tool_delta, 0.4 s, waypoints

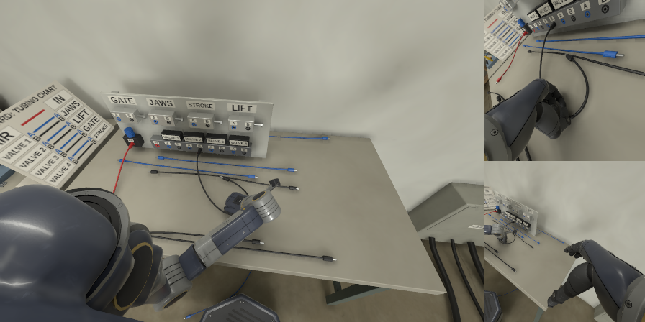R 582 243 30, -40 90 20, -12 -26 96, 96, tips 15 -12 123, 21 106 124, 4 106 125, -13 107 122, -28 104 102. L -7 668 347, 5 100 7, 79 0 -61, 0, tips 18 -40 105, 19 -55 107, 7 -43 74, -10 -40 65, -21 -39 59. Base. Head 25 48. Camera 1513, 0 74 67, 100 0 0

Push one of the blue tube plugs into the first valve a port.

R501500500t500500500i500500500m500500500r500500500 L538572503498500527501t500504502i500498501m500500500r499500500l500500500 B500500499
